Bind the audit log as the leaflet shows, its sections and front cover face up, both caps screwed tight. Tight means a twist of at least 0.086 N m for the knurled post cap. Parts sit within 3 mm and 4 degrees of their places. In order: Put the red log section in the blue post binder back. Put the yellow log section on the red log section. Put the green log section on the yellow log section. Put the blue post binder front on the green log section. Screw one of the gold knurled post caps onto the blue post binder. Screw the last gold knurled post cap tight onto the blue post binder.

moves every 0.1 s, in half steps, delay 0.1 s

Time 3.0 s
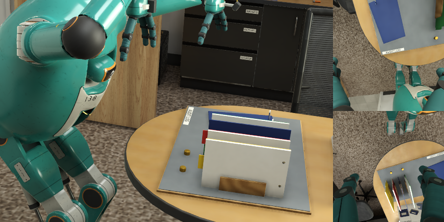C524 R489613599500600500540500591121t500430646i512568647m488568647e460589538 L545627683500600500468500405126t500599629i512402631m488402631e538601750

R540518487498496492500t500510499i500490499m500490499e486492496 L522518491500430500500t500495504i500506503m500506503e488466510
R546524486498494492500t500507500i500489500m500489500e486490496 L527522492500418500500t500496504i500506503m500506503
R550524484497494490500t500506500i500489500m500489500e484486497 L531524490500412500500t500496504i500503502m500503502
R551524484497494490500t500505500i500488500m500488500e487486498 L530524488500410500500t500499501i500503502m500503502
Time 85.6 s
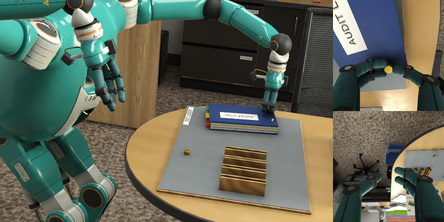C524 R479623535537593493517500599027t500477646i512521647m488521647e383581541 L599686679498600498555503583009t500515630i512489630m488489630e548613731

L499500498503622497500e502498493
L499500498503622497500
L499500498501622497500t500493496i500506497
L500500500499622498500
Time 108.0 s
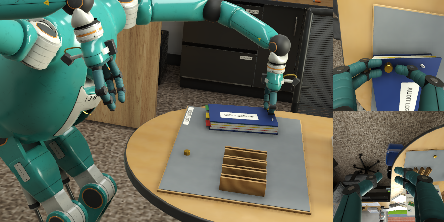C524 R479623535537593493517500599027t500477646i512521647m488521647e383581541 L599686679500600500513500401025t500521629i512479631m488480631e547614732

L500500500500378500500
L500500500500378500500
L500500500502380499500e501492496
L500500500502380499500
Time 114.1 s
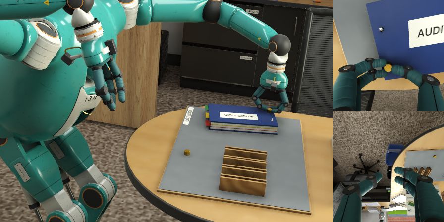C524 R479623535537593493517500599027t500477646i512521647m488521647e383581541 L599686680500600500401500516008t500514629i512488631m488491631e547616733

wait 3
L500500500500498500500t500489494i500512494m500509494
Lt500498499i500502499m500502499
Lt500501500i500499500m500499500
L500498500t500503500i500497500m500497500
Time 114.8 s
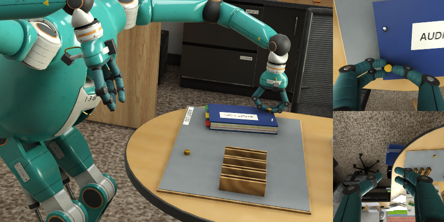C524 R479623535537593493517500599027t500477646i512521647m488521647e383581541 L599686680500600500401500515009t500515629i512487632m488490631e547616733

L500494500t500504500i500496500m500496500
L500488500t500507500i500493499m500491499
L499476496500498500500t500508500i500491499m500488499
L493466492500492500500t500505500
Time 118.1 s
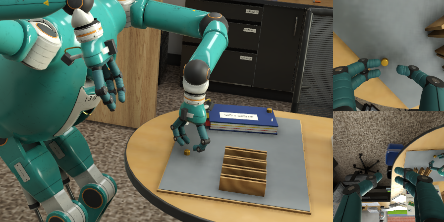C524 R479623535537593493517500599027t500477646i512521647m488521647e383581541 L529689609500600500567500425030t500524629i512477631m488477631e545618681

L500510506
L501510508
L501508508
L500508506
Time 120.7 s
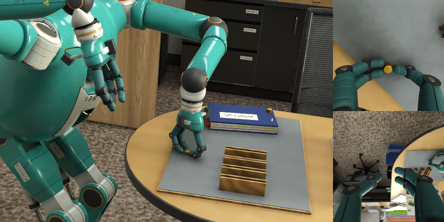C524 R479623535537593493517500599027t500477646i512521647m488521647e383581541 L528695610500600500567500425015t500517629i512486630m488485630e545621681

Lt500497500i500505500m500505500
Lt500496500i500505500m500505500
Lt500501500i500501500m500501500
Lt500498498i500502498m500502498
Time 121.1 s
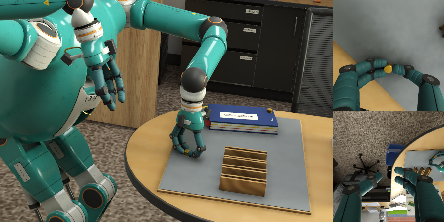C524 R479623535537593493517500599027t500477646i512521647m488521647e383581541 L528695610500600500567500425010t500516630i512489631m488488631e545621681

Lt500495496i500504497m500504497
L500498500t500492495i500505496m500506496
L500490500i500505497
L500480500t500493497i500506497m500507497
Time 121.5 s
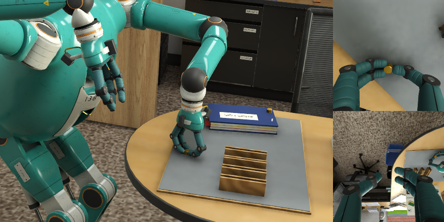C524 R479623535537593493517500599027t500477646i512521647m488521647e383581541 L528693610500600500567500425009t500515628i512489630m488488630e545621681

L500466500500498500500
L503454501500492500500
L513446507500474500500
L524448517501456502500
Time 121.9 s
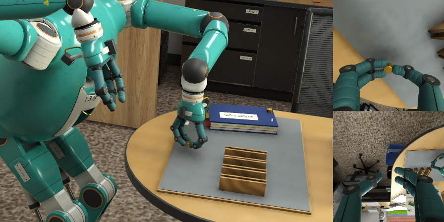C524 R479623535537593493517500599027t500477646i512521647m488521647e383581541 L529685610500600499573499432009t500515629i512489630m488488631e546616683

L546462534503434503500
L566478548503418503500
L579492559501410502500
L583498564501408502500
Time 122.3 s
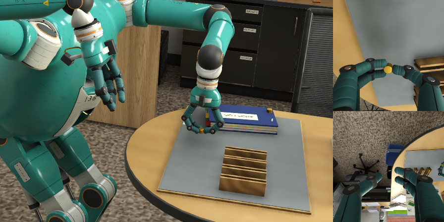C524 R479623535537593493517500599027t500477646i512521647m488521647e383581541 L544679622498600500599502490009t500515629i512489630m488489631e549613694

L586500565501406502500
L587500563501406502500e506494565
L587500563501408502500e502488560
L586502565499408503500
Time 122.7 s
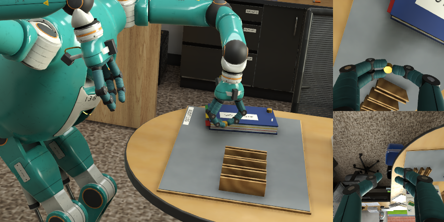C524 R479623535537593493517500599027t500477646i512521647m488521647e383581541 L560679634497600498587503548009t500515629i512489630m488489631e550612708

L586502565498408501500
L586500565498406501500
L587498563498406501500
L586502565498408501500
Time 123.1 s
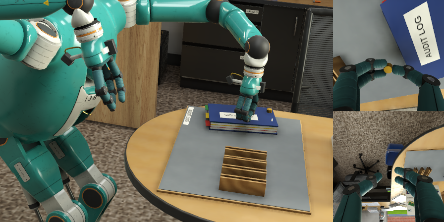C524 R479623535537593493517500599027t500477646i512521647m488521647e383581541 L579679648498600495536505593009t500515629i512489630m488489631e550612718

L585502563498410501500
L579502559499416498500
L563508545499434498500
L544512532499452498500
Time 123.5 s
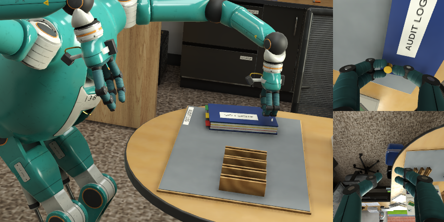C524 R479623535537593493517500599027t500477646i512521647m488521647e383581541 L595680660502600494477507597009t500515629i512489630m488489631e549613722

L522512518499474498500
L508510506500490500500
hold
L500502500t500494498m500507495
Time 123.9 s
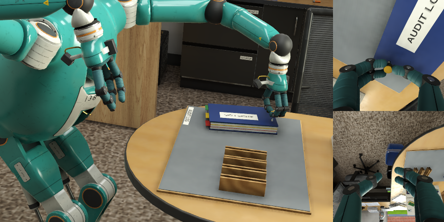C524 R479623535537593493517500599027t500477646i512521647m488521647e383581541 L599682662502600493465507593009t500515629i512489630m488489631e549614723

hold
hold
L498502501
L497504499
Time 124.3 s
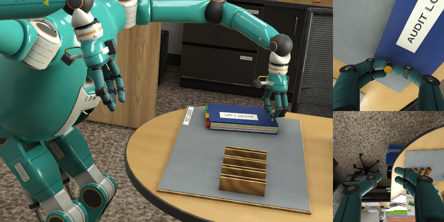C524 R479623535537593493517500599027t500477646i512521647m488521647e383581541 L598682662503600494465507593009t500515629i512489630m488489631e549614723

L497508499
L498508501
L498508501
L500508500
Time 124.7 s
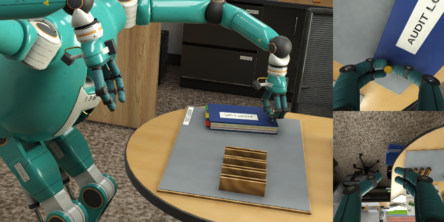C524 R479623535537593493517500599027t500477646i512521647m488521647e383581541 L598684662502600494465507593009t500515629i512489630m488489631e549614723

L500508500
L500508500
L500508500
L500500500
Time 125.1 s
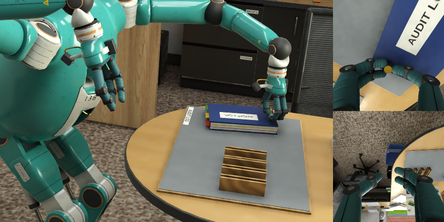C524 R479623535537593493517500599027t500477646i512521647m488521647e383581541 L598685662503600493465507593009t500515629i512489630m488489630e549615723

hold
hold
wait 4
L502500499
L503502497
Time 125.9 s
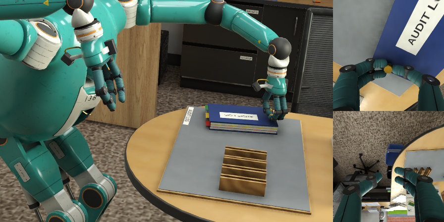C524 R479623535537593493517500599027t500477646i512521647m488521647e383581541 L598685662503600494465507593009t500515629i512489630m488489630e549615723

L503502497
L504504499
hold
L501502502
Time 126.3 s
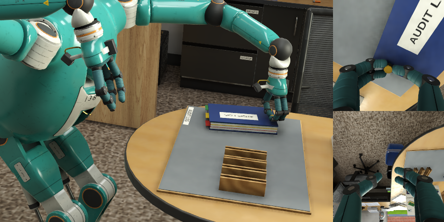C524 R479623535537593493517500599027t500477646i512521647m488521647e383581541 L599685662502600494465507593009t500515629i512489630m488489630e550615722

L499502503
hold
L499504503
L496504501
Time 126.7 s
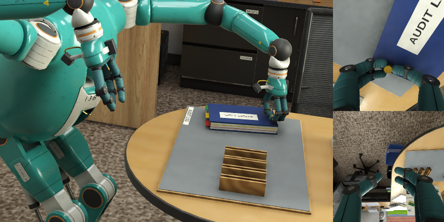C524 R479623535537593493517500599027t500477646i512521647m488521647e383581541 L599686662503600493465507593009t500515629i512489630m488489630e550616722

hold
L496504499
hold
L495504497
L497504497
hold
L499504496
hold
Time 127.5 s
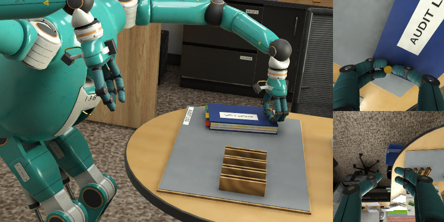C524 R479623535537593493517500599027t500477646i512521647m488521647e383581541 L599686662503600494465507593009t500515629i512489630m488489630e550616722

L499504498
L497502499
hold
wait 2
L499504498502550499500
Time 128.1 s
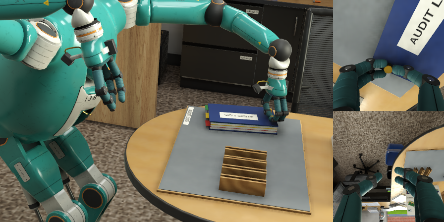C524 R479623535537593493517500599027t500477646i512521647m488521647e383581541 L599686662503600494465507593009t500515629i512489630m488489630e550616722

L499504498504600501500
L499504498504620501500
L499504498504622501500
L499504498504622499500
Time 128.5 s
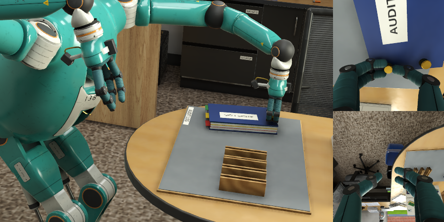C524 R479623535537593493517500599027t500477646i512521647m488521647e383581541 L599686662498600497552504585009t500515629i512489630m488489630e550617719

L499504498505622496500
L499504498503624495500
L499504498503624495500
L500504500501622497500
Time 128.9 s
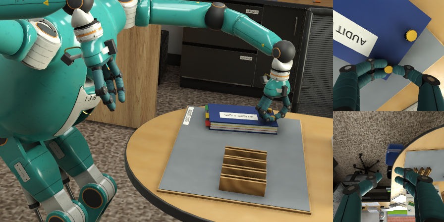C524 R479623535537593493517500599027t500477646i512521647m488521647e383581541 L599686662499600500597501523009t500516630i512489630m488489630e550618718

L499504498499622498500
L499504498500622500500
L499504498500624500500e499496498
L499504498500624500500
